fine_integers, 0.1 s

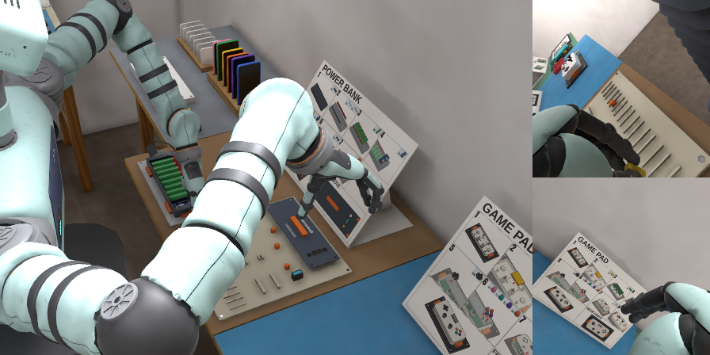R 478 -222 488, 0 0 -100, 100 0 0, 81, tips 13 -10 103, 18 89 104, 3 89 105. L 337 284 70, 1 0 -100, -21 98 -1, 1, tips 13 -33 104, 20 -47 105, 5 -45 105. Base. Camera 218 -818 1064, 20 75 -63, 97 -24 2
47790,-22241,48822,-22203,-22209,-38,8060,1262,-1027,10333,1783,8898,10428,339,8948,10526,33660,28426,7026,-3357,31181,-84,108,1289,-3255,10392,1991,-4724,10504,550,-4522,10493,0,0,0

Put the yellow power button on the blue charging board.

47760,-22236,48881,-22217,-22216,-39,8060,1259,-1023,10334,1784,8896,10429,337,8946,10527,31685,33472,6771,-3352,31219,-34,26,1342,-4057,10110,1887,-4263,10332,502,-4160,10320,-11,1,0
